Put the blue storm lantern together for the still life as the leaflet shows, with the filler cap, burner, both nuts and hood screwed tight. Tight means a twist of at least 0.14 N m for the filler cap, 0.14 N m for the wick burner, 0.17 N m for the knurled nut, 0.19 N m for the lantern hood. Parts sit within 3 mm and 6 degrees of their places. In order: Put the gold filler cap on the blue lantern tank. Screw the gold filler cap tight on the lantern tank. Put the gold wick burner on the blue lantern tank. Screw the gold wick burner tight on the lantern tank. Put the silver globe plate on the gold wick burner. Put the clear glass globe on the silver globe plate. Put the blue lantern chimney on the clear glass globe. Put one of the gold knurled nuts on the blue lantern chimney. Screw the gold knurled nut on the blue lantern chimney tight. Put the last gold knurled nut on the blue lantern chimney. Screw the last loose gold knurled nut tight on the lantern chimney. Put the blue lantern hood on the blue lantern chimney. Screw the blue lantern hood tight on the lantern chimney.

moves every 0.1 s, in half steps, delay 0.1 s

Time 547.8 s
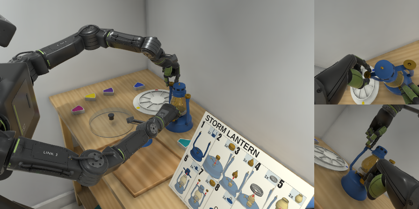C531 R508696550537572559539430560000t521544581i517549625m506544574r490540566l478538560e442669444 L508666574500600500433500426002t505466624i526442625m507456570r490458561l478459555e423619591

Lt494501500i505497500
Ri496487494 Lt495502500i504494501
Ri496484493 Lt501504499i499493500
Ri497487495 Lt509507499i492492500
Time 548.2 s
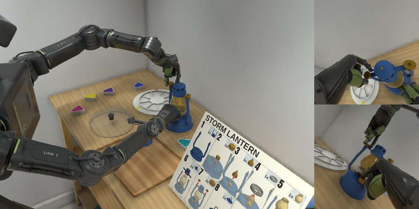C531 R508696549537571559539430560000t521544581i522550625m506544574r490540566l478538560e442669443 L508667574500600500433500426004t499467624i531441625m507456570r490458561l478459555e423619592

Ri503485494 Lt515507500i486493500
Ri504485494 Lt514505500i487495500
Lt508498499i492502499
Lt503490498i498510498
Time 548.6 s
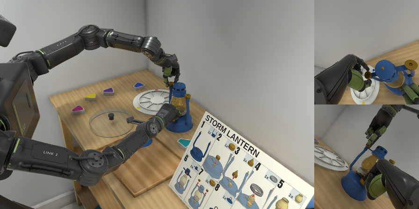C531 R508696550537572559539430560000t521544581i517549625m506544574r490540566l478538560e442669444 L508667574500600500433500426015t513474624i518432625m507456570r490458561l478459555e423619592

Lt501485497i501515497
Lt498487497i502515497
Ri503486494
Lt497487497i503514496
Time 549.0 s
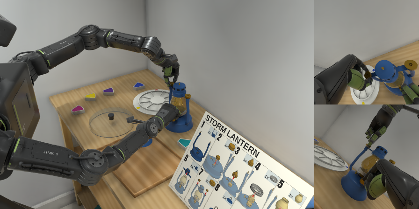C531 R508695550537572559539430560000t521544581i517548625m506544574r490540566l478538560e442668444 L508667574500600500433500426009t516470624i515436625m507456570r490458561l478459555e423619592

Lt497486497i504515496
Lt497485497i505515496
Lt498484496i505515495
Lt499484496i503515495
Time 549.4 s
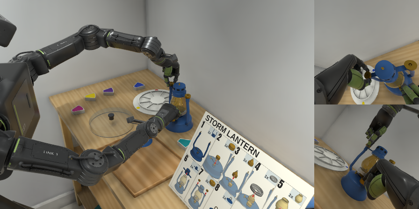C531 R508695550537572559539430560000t521544581i517548625m506544574r490540566l478538560e442668444 L508666574500600500433500426008t510469624i519437626m507456570r490458561l478459555e423619592

Lt500483497i501515495
Li499515496
Lt497497500i503502500
Lt497500500i505499500
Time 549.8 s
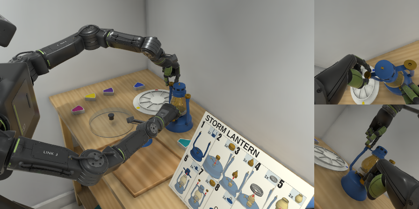C531 R508695550537572559539430560000t521544581i517548625m506544574r490540566l478538560e442668444 L508667574500600500433500426001t502465624i526442625m507456570r490458561l478459555e423619592

Lt496502500i505497500
Lt499503500i501496500
Lt506507500i495493500
Lt513508500i488492500
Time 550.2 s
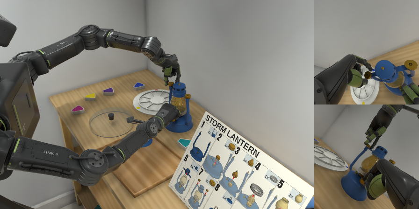C531 R508695550537572559539430560000t521544581i517548625m506544574r490540566l478538560e442668444 L508667574500600500433500426005t499468624i530439625m507456570r490458561l478459555e423619592

Ri504485493 Lt516506500i486494500
Lt511501500i490499500
Lt505493499i496507499
Ri504484493 Lt502487497i501514497
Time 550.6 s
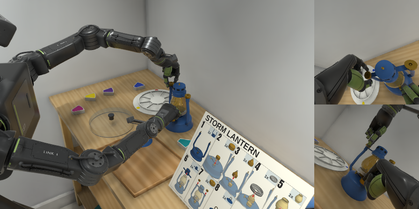C531 R508695550537572559539430560000t521544581i517548625m506544574r490540566l478538560e442669444 L508667574500600500433500426015t515474624i516432625m507456570r490458561l478459555e423619592

Ri504485493 Lt501485497i502515497
Lt497487497i502514497
Ri504484493
Ri504485493 Lt497487496i504514495
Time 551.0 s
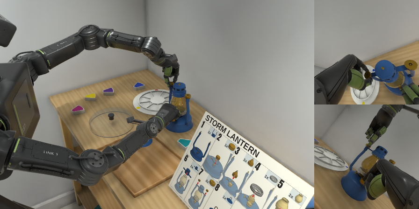C531 R508695550537572559539430560000t521544581i517548625m506544574r490540566l478538560e442669444 L508667574500600500433500426009t516470624i516437625m507456570r490458561l478459555e423619592

Lt497486496
Ri504484493 Lt497485496i505514495
Ri504485493 Lt498484497i504515496
Ri504484493 Lt499483497
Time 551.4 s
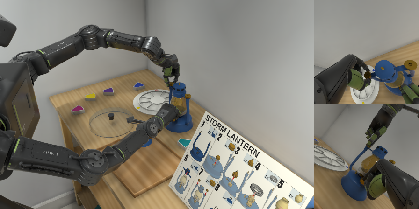C531 R508695550537572559539430560000t521544581i517548625m506544574r490540566l478538560e442669444 L508667574500600500433500426008t510469624i520438625m507456570r490458561l478459555e423619592

Ri505483492 Lt501483497i500515496
Ri504483493 Lt503483497
Ri505482492 Lt496498500i503500500
Ri505483492 Lt496501500i505496500
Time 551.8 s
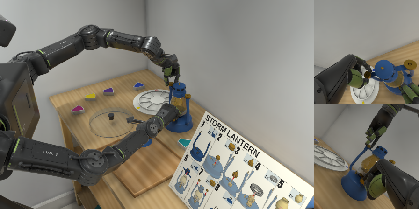C531 R508695550537572559539430560000t521544581i517548625m506544574r490540566l478538560e442669444 L508667574500600500433500426001t503465624i527444625m507456570r490458561l478459555e423619592

Ri504484493 Lt498503500i504495500
Ri504484493 Lt503505500i498493500
Lt510507500i490492500
Lt515507500i486493500
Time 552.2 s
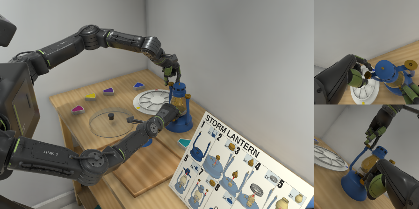C531 R508695550537572559539430560000t521544581i517548624m506544574r490540566l478538560e442668444 L508667574500600500433500426006t500468624i530439625m507456570r490458561l478459555e423619592

Lt513504499i488497500
Ri504485493 Lt508497499i494504500
Lt503489498i499511498
Lt501485497i502515497
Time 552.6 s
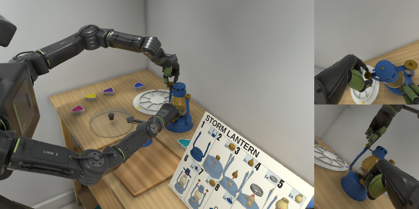C531 R508695550537572559539430560000t521544581i517547624m506544574r490540566l478538560e442668444 L508667574500600500433500426014t516473624i515433625m507456570r490458561l478459555e423619592

Lt497487497i502514496
Ri504484493 Li502514496
Lt497487497i503514496
Lt497486497i504514496
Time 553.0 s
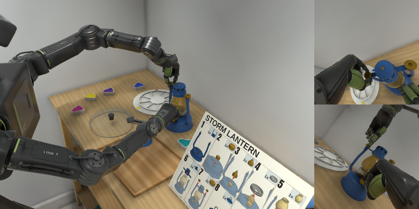C531 R508695550537572559539430560000t521544581i517548625m506544574r490540566l478538560e442668444 L508667574500600500433500426009t515470624i516436625m507456570r490458561l478459555e423619592

Lt496485497i504515496
Lt497484496i504515495
Lt498483496
Lt500483497i501515496
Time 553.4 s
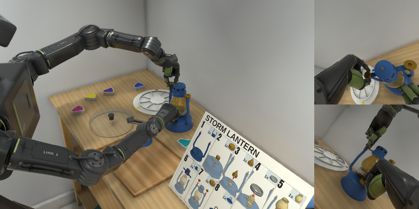C531 R508695550537572559539430560000t521544581i517548624m506544574r490540566l478538560e442668444 L508667574500600500433500426006t509468624i522439625m507456570r490458561l478459555e423619591

Li499514496
Lt496498500i503501501
Lt494500499i504497500
Lt494501499i504496500
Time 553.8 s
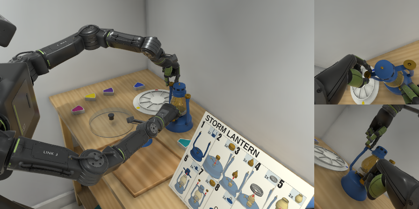C531 R508695550537572559539430560000t521544581i517548625m506544574r490540566l478538560e442668444 L508666574500600500433500426001t504465624i528444625m507456570r490458561l478459555e423619591

Lt499504500i500494500
Lt507507500i493492500
Lt514508500i487492500
Lt515506500i486495500
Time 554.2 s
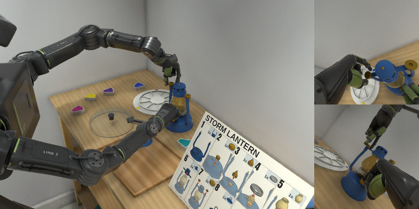C531 R508695550537572559539430560000t521544581i517548624m506544574r490540566l478538560e442668444 L508667574500600500433500426008t501469624i528436625m507456570r490458561l478459555e423619592

Lt510500499i491501499
Lt505492498i498509498
Lt502486497i502515497
Lt498486497i502515497
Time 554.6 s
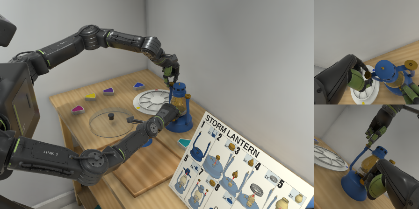C531 R508695550537572559539430560000t521544581i517548624m506544574r490540566l478538560e442668444 L508667574500600500433500426012t516471623i515434625m507456570r490458561l478459555e423619592

Ri504485493 Li502514497
L500500497t497488497i503514496
Lt497487497i504515496
Lt497486497i504515496
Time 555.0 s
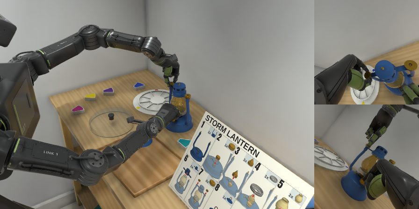C531 R508695550537572559539430560000t521544581i517548625m506544574r490540566l478538560e442669444 L508667574500600500433500426009t513469623i517436625m507456570r490458561l478459555e423619592

Lt498485497i504515495
Ri504484492 Lt499484497i503515495
Lt500484497i502516495
Ri504484493 Lt501484497
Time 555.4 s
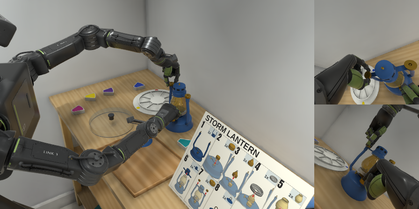C531 R508695550537572559539430560000t521544581i517548625m506544574r490540566l478538560e442669444 L508667574500600500433500426006t508468624i523438625m507456570r490458561l478459555e423619592

Ri503485494 Lt495497500i503503500
Lt495499500i504501500
Ri504483492 Lt494501500i505499500
Ri504484493 Lt498502500i502497500
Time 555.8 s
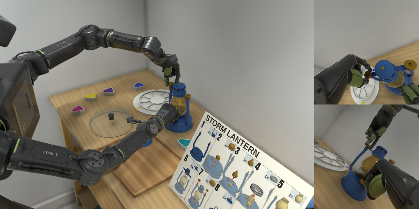C531 R508695550537572559539430560000t521544581i517548625m506544574r490540566l478538560e442669444 L508667574500600500433500426003t501466624i530441625m507456570r490458561l478459555e423619592

Lt504506500i496493500
Lt511508500i488492500
Lt515507499i485494500
Lt512502499i489499500
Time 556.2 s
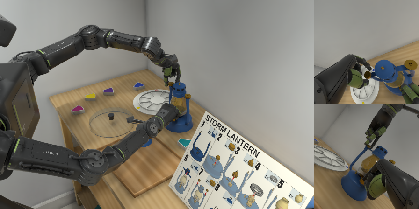C531 R508695550537572559539430560000t521544581i517548625m506544574r490540566l478538560e442669444 L508667574500600500433500426011t504471625i526435625m507456570r490458561l478459555e423619592

Lt507495499i496506499
Lt502488498i500513498
Ri504484492 Lt501485497i502515497
Lt498488497i502515496
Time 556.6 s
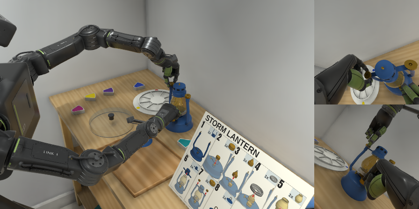C531 R508695550537572559539430560000t521544581i517548625m506544574r490540566l478538560e442669444 L508667574500600500433500426010t516470624i515435625m507456570r490458561l478459555e423619592

Lt497488497
Ri505482492 Lt496487496i503515495
Ri504483492 Lt496486496i504515495
Ri505482492 Lt496485496i505515495
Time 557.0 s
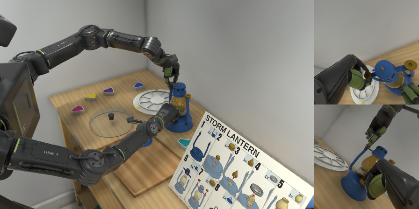C531 R508695550537572559539430560000t521544581i517548624m506544574r490540566l478538560e442669444 L508667574500600500433500426008t514469624i517436626m507456570r490458561l478459555e423619591

Ri504484493 Lt496485497i504515496
Lt496484497i503515496
Lt496484497
Lt497484497i499514496
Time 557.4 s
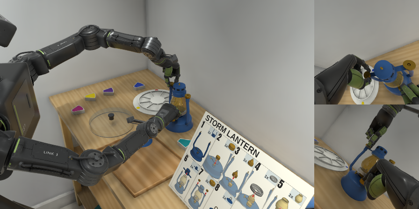C531 R508695550537572559539430560000t521544581i517548624m506544574r490540566l478538560e442668444 L508667573500600500433500426005t512467625i524440625m507456570r490458561l478459555e423619591

Ri504485493 Lt498490498i500507498
Lt493496499i503498500
Ri504484493 Lt489501498i507493501
Lt489502498i505492501
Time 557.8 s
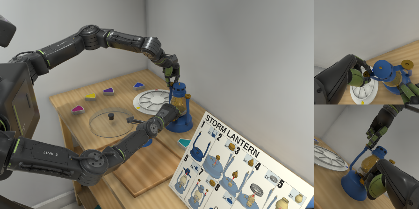C531 R508695550537572559539430560000t521544581i517548625m506544574r490540566l478538560e442669444 L508666573500600499433500426000t509466625i526447624m507456570r490458561l478459555e423619591

Lt498504499i500491501
Lt508508500i492492500
Lt514507500i487493500
Lt499500500i501500500
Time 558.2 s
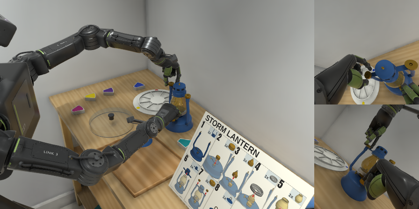C531 R508695550537572559539430560000t521544581i517547624m506544574r490540566l478538560e442668444 L508667574500600500433500426012t505472624i525435625m507456570r490458561l478459555e423619592

Lt500500501i499500501m500500501r500500501
Lt505502500i493499500m500501504r500500502l500500502
Lt509503500
Lt506505500i495496500r500500502
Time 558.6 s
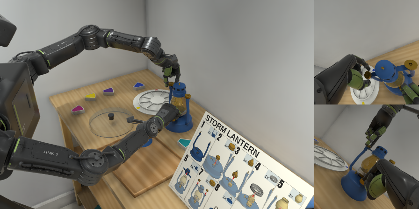C531 R508695550537572559539430560000t521544581i517547624m506544574r490540566l478538560e442668444 L508667574500600500433500426013t509473625i521433626m507456572r490458562l478459556e423619592

Ri503485493 Li498497500l500500501
Lr500501501
Lr500501501l500501501
L500494497
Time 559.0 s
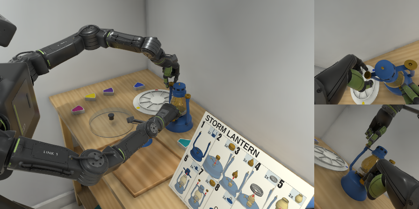C531 R508695550537572559539430560000t521544581i517548625m506544574r490540566l478538560e442668444 L508667574500600500433500426020t514477625i515429625m507457574r490458564l478459558e423619592

L500484497r500501501
L501474496l501500501
L501474498r500501501
L501480498l501501501
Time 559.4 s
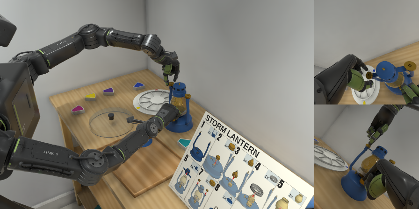C531 R508695550537572559539430560000t521544581i517548625m506544574r490540566l478538560e442669444 L508663574500600500433500426020t514478625i515429625m507457574r490460566l478460559e423618591

hold
hold
hold
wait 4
Li500499500
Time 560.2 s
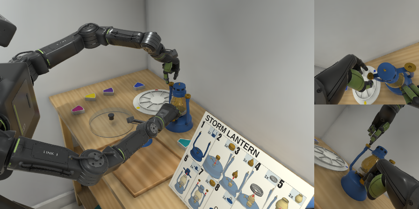C531 R508695550537572559539430560000t521544581i517548625m506544574r490540566l478538560e442669444 L508662574500600500433500426020t514478625i515429625m507457574r490460566l479461560e423617591

Lt500505501i501492502m499499506
Lt500517501i503482502m498495524
Lt501526500i506474500m497472544
Lt501528497i504475497m501442542
Li505485497m502444524
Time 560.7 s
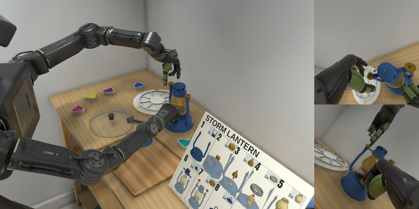C531 R508695550537572559539430560000t521544581i517548625m506544574r490540566l478538560e442669444 L508662574500600500433500426059t515498626i520406627m505442612r490460566l479461560e423617591

Lt500510498i504493498m501466506
Lm501487499
Lm500496500
Ri504484493 Li500499500
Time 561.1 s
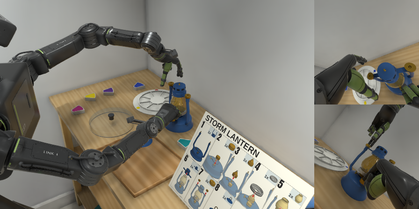C531 R508695550537572559539430560000t521544581i517548625m506544574r490540566l478538560e442669444 L508662574500600500433500426096t515512623i524395624m507395625r490460566l479461560e423617591

Lt500492501i500512501m500509500
Lt500488501i500515501m500512500
Lt500485501i500513500m500512500
Lt500487500i500511500m500512500
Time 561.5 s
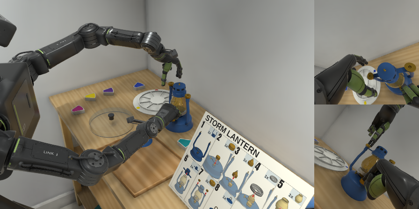C531 R508695550537572559539430560000t521544581i517548625m506544574r490540566l478538560e442669444 L508662574500600500433500426082t515503624i524408625m506404625r490460566l479461560e423617591

Lt500487500i500512500m500512500
Lt500487500i500512500m500512500
Lt500488500i500512500m500512500
Lt500490500i500505500m500512500
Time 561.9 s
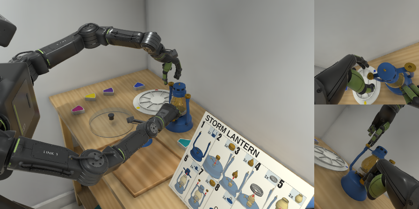C531 R508695550537572559539430560000t521544581i517548625m506544574r490540566l478538560e442668444 L508662574500600500433500426052t515487624i524422625m506418625r490460566l479461560e423617591

Lt500498500i500505500m500505500
Lt500498500i500502500m500504500
hold
Lt500492499i500504499m500505499r500499499l500500499
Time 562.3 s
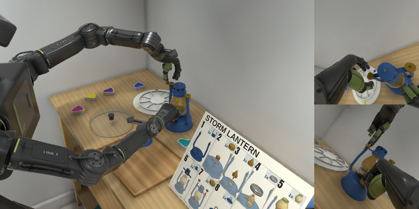C531 R508695550537572559539430560000t521544581i517548624m506544574r490540566l478538560e442668444 L508662574500600500433500426038t515481624i524428625m506427625r490460566l479461560e423617591

L500500497500496500500t500499500i500501500m500501500r500499500l500499500
L500502497500484500500t500499500i500499500l500499500
L502502497500472500500t500502500m500498500r500500501l500500501
L501504498502468501500i500499500m500499500
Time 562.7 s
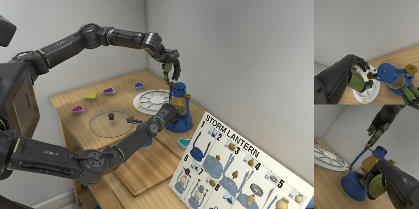C531 R508695550537572559539430560000t521544581i517548624m506544574r490540566l478538560e442668444 L508662574500600500439500421034t515478624i524429625m506429625r490459566l479460560e424617590

L500504497502468501500
L500502500500474500500e513494480
L500502500500480500500
Ri503485493 L501500498500482500500
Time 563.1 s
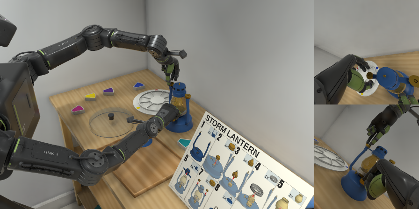C531 R508695550537572559539430560000t521544581i517548624m506544574r490540566l478538560e442668444 L508663574500600500458500409035t515478624i524428625m506428625r490460566l479461560e428617585

L500502497500482500500
L498502499500484500500
L498504499502484501500
L500504500500484500500
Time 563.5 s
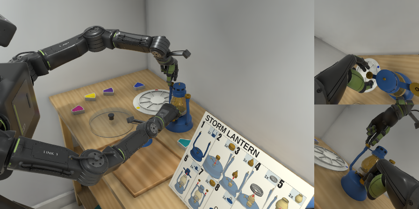C531 R508695550537572559539430560000t521544581i517548625m506544574r490540566l478538560e442668444 L508664574500600500470500405035t515478624i524428625m506428625r490460566l479461560e430617582

Ri504484493 L498508499500484500500
L498512499500490500500
L498514499500496500500
L500508500
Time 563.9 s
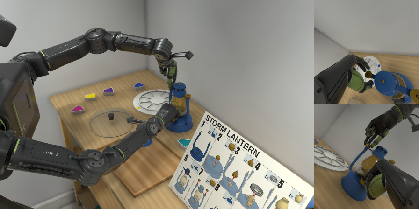C531 R508695550537572559539430560000t521544581i517548625m506544574r490540566l478538560e442668444 L507666574500600500479500402035t515478624i524428625m506428625r490460566l479461560e432619579

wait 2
Lt500498500i500502500m500502500
Lt500496500i500505500m500505500
hold
Lt500496500i500505500m500505500
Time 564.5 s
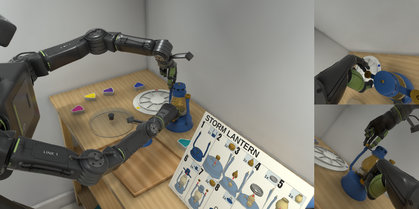C531 R508695550537572559539430560000t521544581i517548625m506544574r490540566l478538560e442668444 L508667574500600500479500402032t515477624i524430625m506430625r490460566l479461560e432619579

Lt500497500i500505500m500505500
Lt500497500i500505500m500505500
Lt500497500i500505500m500501500
Lt500497501i500499500m500499500
